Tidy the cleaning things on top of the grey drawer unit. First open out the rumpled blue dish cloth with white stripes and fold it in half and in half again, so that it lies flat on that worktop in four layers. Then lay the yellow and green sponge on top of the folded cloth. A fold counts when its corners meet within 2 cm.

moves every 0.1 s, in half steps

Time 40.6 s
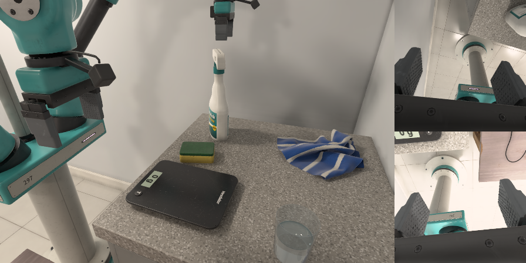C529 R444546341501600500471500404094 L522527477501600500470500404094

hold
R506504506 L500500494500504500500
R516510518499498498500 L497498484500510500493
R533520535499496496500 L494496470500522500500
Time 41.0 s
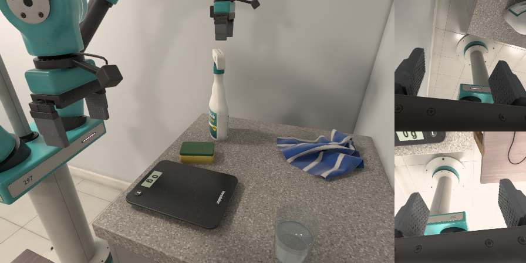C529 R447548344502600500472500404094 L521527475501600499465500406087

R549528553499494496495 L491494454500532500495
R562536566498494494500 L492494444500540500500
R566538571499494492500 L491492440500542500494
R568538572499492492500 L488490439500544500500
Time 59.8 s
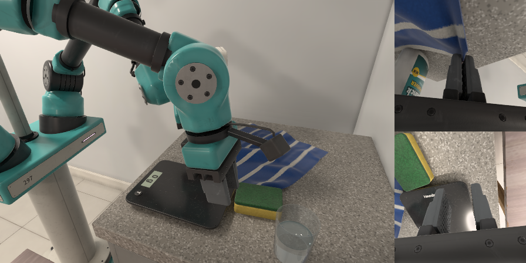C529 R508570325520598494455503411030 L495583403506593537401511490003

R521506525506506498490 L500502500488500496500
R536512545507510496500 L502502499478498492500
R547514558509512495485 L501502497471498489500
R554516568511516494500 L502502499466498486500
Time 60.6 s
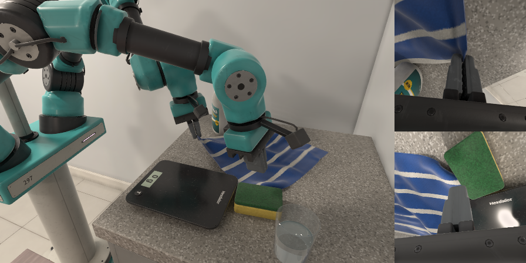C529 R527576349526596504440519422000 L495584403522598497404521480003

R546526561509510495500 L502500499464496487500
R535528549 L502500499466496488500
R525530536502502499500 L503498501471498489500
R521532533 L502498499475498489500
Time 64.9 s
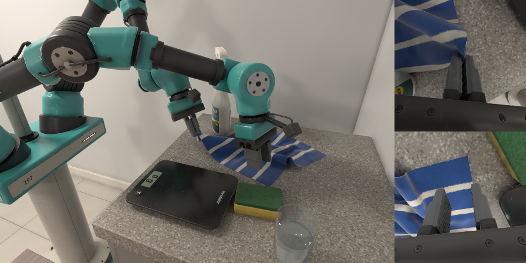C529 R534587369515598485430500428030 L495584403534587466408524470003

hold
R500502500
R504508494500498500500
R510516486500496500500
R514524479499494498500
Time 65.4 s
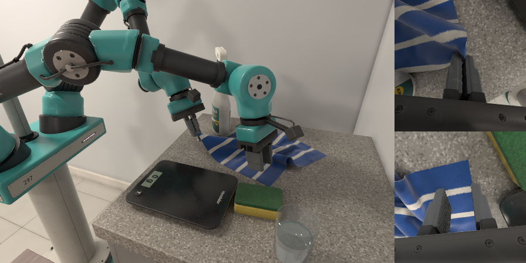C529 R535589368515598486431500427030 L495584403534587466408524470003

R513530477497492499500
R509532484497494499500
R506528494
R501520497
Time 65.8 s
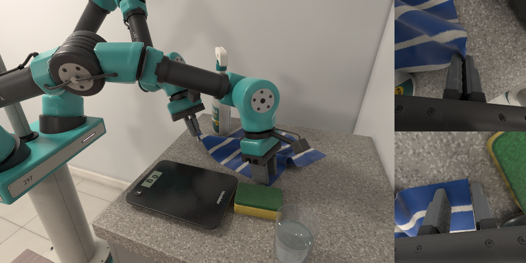C529 R537595365517597485434500425030 L495584403534587466408524470003

R499512498
R499508498
hold
R500508500500500500470
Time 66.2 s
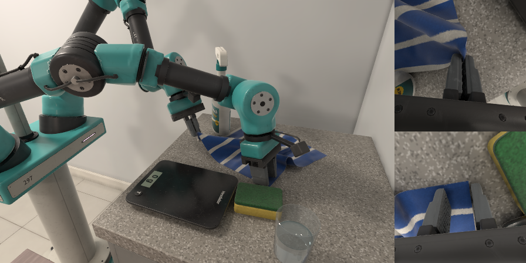C529 R537596365517597485434500425030 L495584403534587466408524470003

hold
R499508498
hold
hold
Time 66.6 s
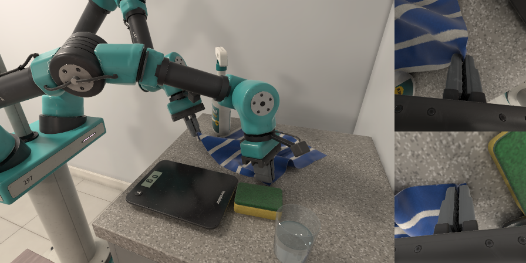C529 R537596365517597486434501425002 L495584403534587466408524470003

hold
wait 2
R499498498 L499492498500496500500
R499484498498500501500 L497480499500492500500
R499460498497500499500 L493464498503484501500
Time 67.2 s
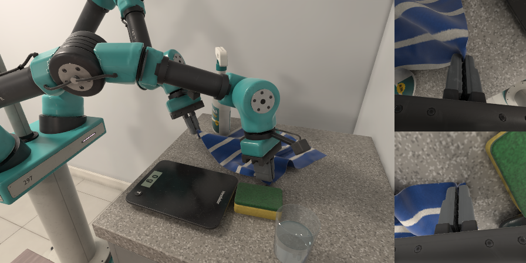C529 R537593364517597485434500424002 L495581403536588467409524466003

R499440498497500497500 L491452497503478501500
R499428496499498492500 L487440494499476504500
R499420498502496487500 L487432494496478508500
R497412497504492482500 L482428491491486511500
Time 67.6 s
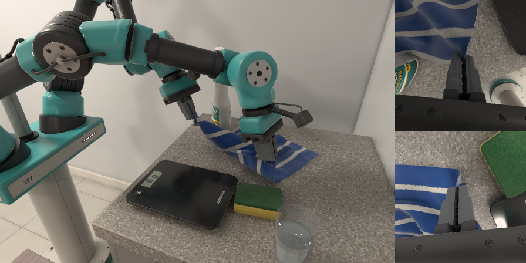C529 R537580364523596485436503424002 L492570402537588472415521452003

R497410499507490477500 L480424490486492515500
R497404497508488474500 L475420487485494518500
R495402497508488474500 L473418484484496520500
R492400496508486480500 L471418482484496522500
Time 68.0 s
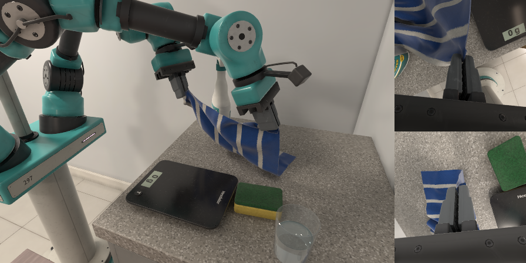C529 R536557363543590493446520418002 L486551399526589462416502446003

R492400496506486487500 L468416479485496524500
R493404498502486493500 L468418479487494525500
R491402499501486497500 L467418477490492527500
R489410499500486500500 L466424475492492521500
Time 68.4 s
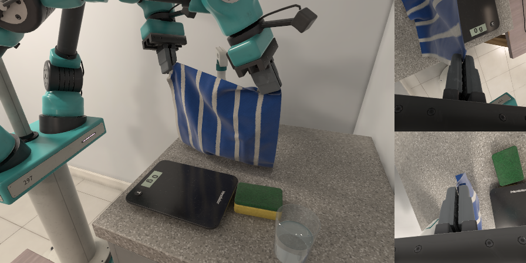C529 R534538363547588499454524414002 L480535395513589455419484444003

R489418499500486500500 L468432475495490516500
R492442501500490500500 L477452482499492509500
R494466500500494500500 L484472489499494503500
R497482499500496500500 L491486492500496500500
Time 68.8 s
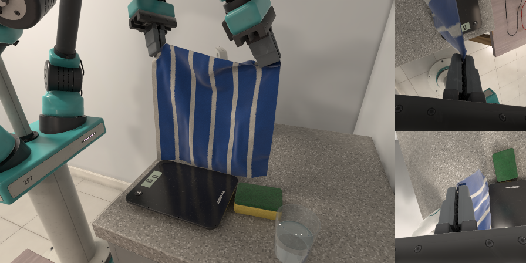C529 R532524363547588503461523411002 L474524390510588454424477439003

hold
R500502500 L500500500
hold
hold
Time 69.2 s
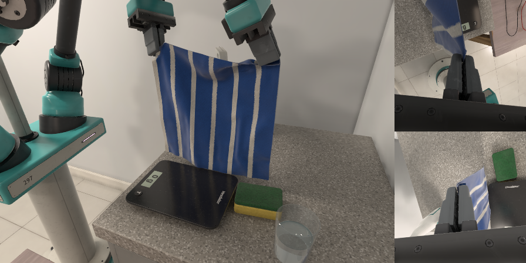C529 R532524363547588503462523411002 L474524390510588454424477439003

hold
hold
hold
hold
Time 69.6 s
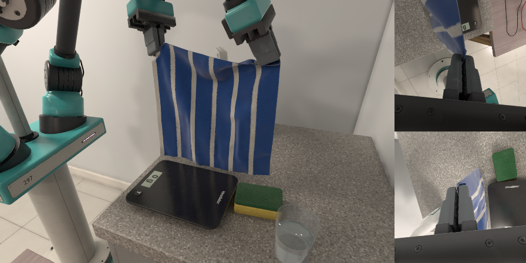C529 R532524363547588503462523411002 L474524390510588454424477439003

hold
hold
hold
hold
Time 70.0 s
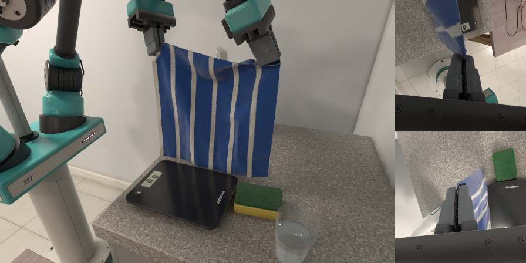C529 R532524363547588503462523411002 L474524390510588454424477439003

hold
hold
hold
hold
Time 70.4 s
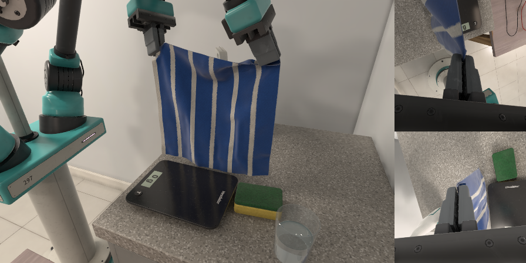C529 R532524363547588503462523411002 L474524390510588454424477439003

hold
hold
hold
hold
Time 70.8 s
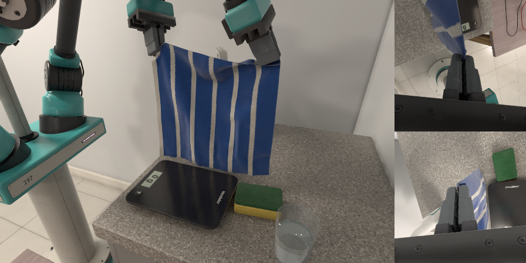C529 R532524363547588503462523411002 L474524390510588454424477439003

hold
hold
hold
hold
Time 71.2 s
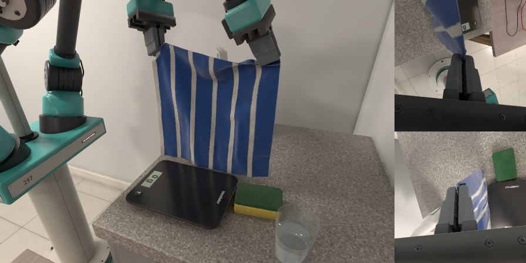C529 R532524363547588503462523411002 L474524390510588454424477439003

hold
hold
hold
hold
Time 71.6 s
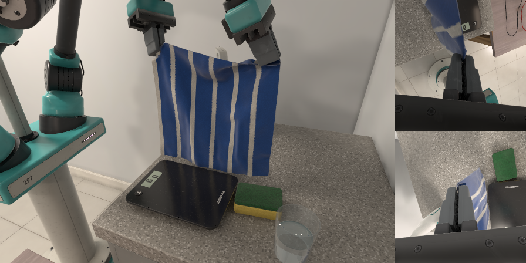C529 R532524363547588503462523411002 L474524390510588454424477439003

hold
hold
R504508505 L504506505
R507516515 L507516515
R514526529 L513526527
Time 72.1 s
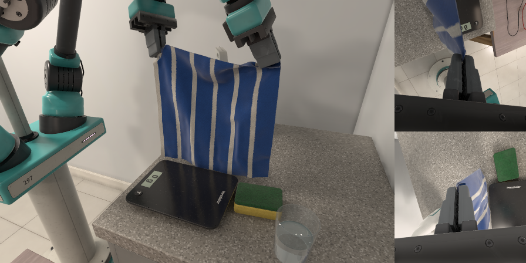C529 R533526364547588503462523411002 L475525392510588454424477439003

R520532540 L520532540
R525538549506498498500 L525538549
R523536551511496496500 L523536551
R522534547521494493500 L522534547
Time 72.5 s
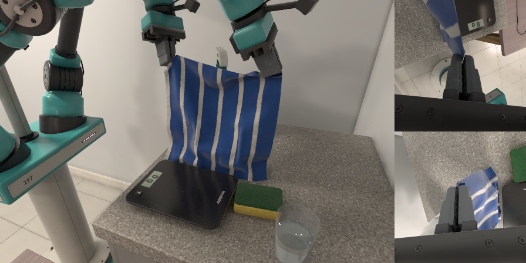C529 R537532372548588506463526411002 L479532400510588454424477439003

R520534542527494493500 L520532542
R518534536531492492500 L519534538
R519534538533492491500 L519534538
R520538540527494491500 L520542542
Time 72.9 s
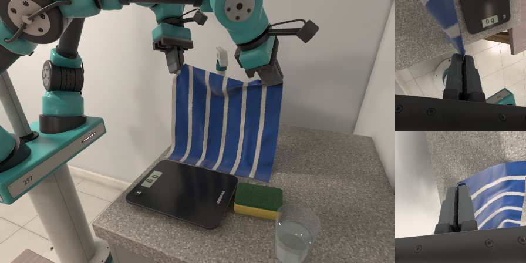C529 R542540382552581528470548418002 L484540410510588454424477439003

R521548546519496494500 L521548544
R522554547 L522554547
R524558547504498499500 L523558549
R521556546 L521556546
